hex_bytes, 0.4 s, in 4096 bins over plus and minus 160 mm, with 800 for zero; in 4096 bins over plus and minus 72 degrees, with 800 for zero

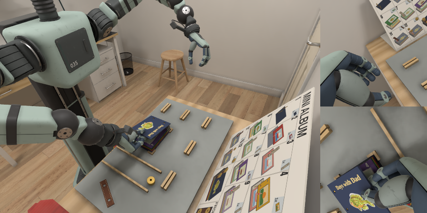R -95 458 421, 56 24 80, 2 95 -30, 0, tips 13 33 104, 18 45 105, 4 43 104, -11 40 102. L 121 340 684, -23 91 -35, -83 0 56, 30, tips 13 -18 104, 18 -61 105, 3 -61 105, -11 -61 102. Base. Camera 534, -5 63 77, 100 8 0

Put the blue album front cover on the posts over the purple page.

7F284980C800800800FE68008008008008008008008008008008008008008008008008008009FE800800800800800800800800800800800800800800800
